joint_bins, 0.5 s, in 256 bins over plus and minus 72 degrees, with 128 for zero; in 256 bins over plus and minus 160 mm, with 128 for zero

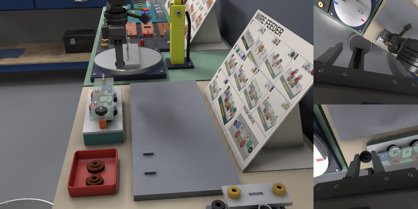R joints 93 21 -111 111 -70 -5 14, 461 -154 129, 1 0 -100, -28 -96 0, 28. L joints 142 -4 -119 95 -51 49 -167, 457 -10 447, 0 0 -100, 0 -100 0, 110. Torso joints 854. Camera 196 -1110 504, 33 82 -47, 93 -38 -2

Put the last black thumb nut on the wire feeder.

126 129 128 147 126 120 145 57 128 128 128 128 128 128 128 255 128
